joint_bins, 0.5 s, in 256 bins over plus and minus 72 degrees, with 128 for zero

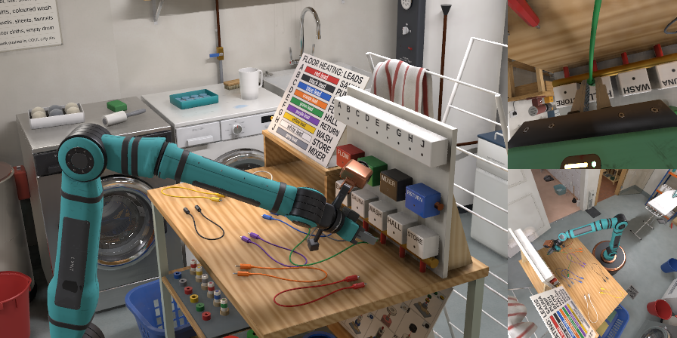R joints 38 6 104 54 29 -67, 742 -429 85, 80 -14 -58, 18 98 0, 13. Camera -379 -1627 932, 50 78 -37, 83 -56 -4

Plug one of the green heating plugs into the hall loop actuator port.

127 129 126 127 128 130 0
